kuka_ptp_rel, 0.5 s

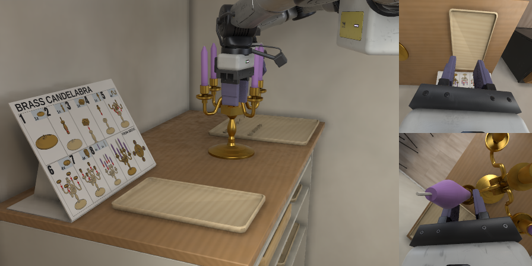R joints 72 81 -93 126 117 -66 -85, 310 -295 1129, -29 58 -77, 89 45 0, 31. L joints 94 54 -110 128 81 -75 -132, 400 227 1132, 1 0 -100, 44 90 0, 38. Torso joints 524. Base. Camera 431 1236 1321, 5 -96 -26, -100 -5 1

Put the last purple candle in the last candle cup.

R: PTP_REL {A1 1.65, A2 6.63, A3 4.87, A4 -12.32, A5 7.42, A6 -4.85, A7 -2.09}
R: GRIP(69.6)
